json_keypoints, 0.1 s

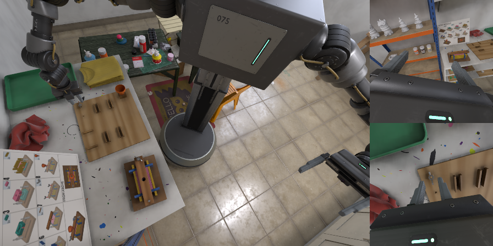R 310 -640 62, 0 0 -100, -67 74 0, 32. L 463 329 452, 65 -71 -28, -75 -53 -39, 110. Camera 625 -62 862, -45 -1 -89, -30 94 14
{"right": {"points": [310.7, -639.7, 182.2, 327.8, -658.9, 62.1, 292.5, -620.1, 62.3]}, "left": {"points": [385.7, 413.6, 486.0, 414.4, 294.1, 426.8, 512.2, 363.1, 477.6]}}

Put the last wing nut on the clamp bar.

{"right": {"points": [311.2, -639.6, 161.6, 327.0, -655.9, 41.5, 294.4, -622.9, 41.7]}, "left": {"points": [385.8, 413.5, 485.9, 414.6, 294.0, 426.7, 512.3, 363.0, 477.5]}}
